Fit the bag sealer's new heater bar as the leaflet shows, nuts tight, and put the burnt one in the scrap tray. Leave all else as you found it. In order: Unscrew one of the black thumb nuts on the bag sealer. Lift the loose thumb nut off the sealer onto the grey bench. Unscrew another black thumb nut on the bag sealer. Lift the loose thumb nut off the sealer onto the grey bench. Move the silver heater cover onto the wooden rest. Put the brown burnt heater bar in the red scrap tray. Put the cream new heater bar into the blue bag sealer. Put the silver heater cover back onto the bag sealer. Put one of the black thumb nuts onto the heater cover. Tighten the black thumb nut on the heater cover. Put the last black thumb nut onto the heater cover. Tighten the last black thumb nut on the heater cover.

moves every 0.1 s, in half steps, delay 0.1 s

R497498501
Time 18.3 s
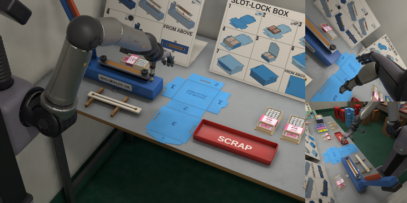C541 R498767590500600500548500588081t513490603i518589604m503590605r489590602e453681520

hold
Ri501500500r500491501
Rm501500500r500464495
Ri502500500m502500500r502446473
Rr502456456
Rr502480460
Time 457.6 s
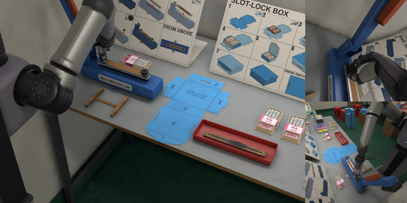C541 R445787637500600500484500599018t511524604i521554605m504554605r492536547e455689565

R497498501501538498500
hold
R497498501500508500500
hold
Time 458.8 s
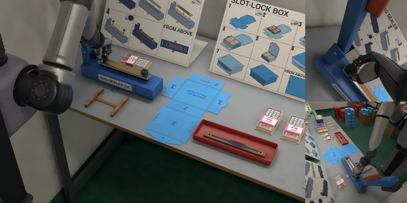C541 R445787637500600500546500589018t511524604i520554605m504554605r492536547e442686569

R497498501500552500500
R497498501
hold
hold
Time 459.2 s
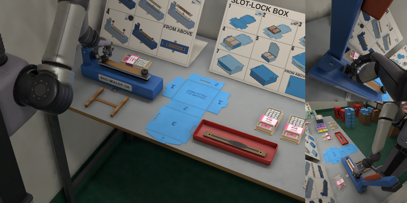C541 R445787637500600500569500572018t511524604i521554605m504554605r492536547e438687571

R497498501
Rt506522492i498490497
Rt503511497i499495499m500495498
Rt499500500i500499500m500499500
Rt500498500i500501500m500501500
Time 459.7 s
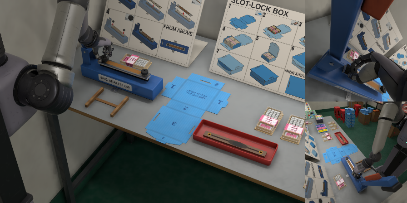C541 R445787637500600500569500572018t511524604i520554605m504555605r492536547e438687571

Rt500498500i500503500m500503500
Rt501497500i500504500m500504500
Rt501494500i500507500m500507500r500499502
Rr500499504
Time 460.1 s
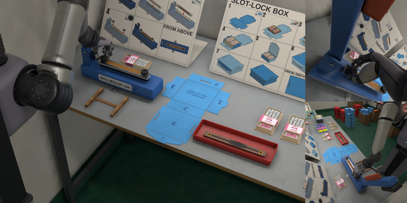C541 R444787637500600500569500572025t511520604i521558605m504559605r492536547e438687571

Rt501496500m501503500r500499504
Rt501499500r500499505
Ri499501500r500499505
R498498499500488500500
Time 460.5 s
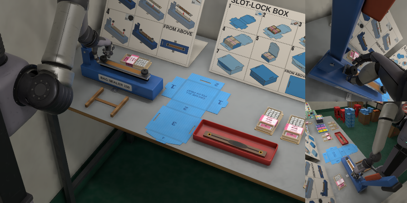C541 R444787637500600500569500572034t512516604i521562605m505563605r492534552e438687571

R498498499500468500500
R499498497500444500500r500500501
R499500497500428500500
R499500497500416500500
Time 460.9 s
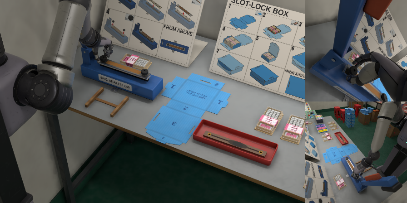C541 R444787637500600500549499587034t512516604i520563605m505563605r492534555e441686569

R501500498498408499500
R501498498500402500500
R501496498500396500500
R501496498500392500500
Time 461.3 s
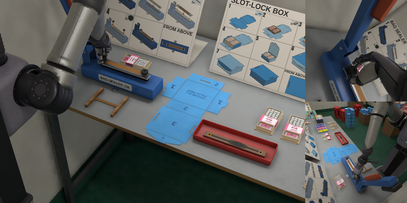C541 R444787637500600500504500600034t512516604i520563605m505563605r492534555e450687566

R502496496500390500500e541532498
R501496498500388500500
R501496498500386500500
R498496499500386500500
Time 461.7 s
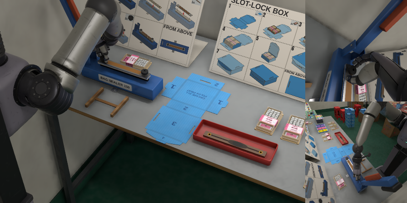C541 R445787637500600501437500578034t512516604i520563605m505563605r492534555e459693566

R501498498500388500500
R498500499497392501500
R499500497497396501500
R496500498497400501500
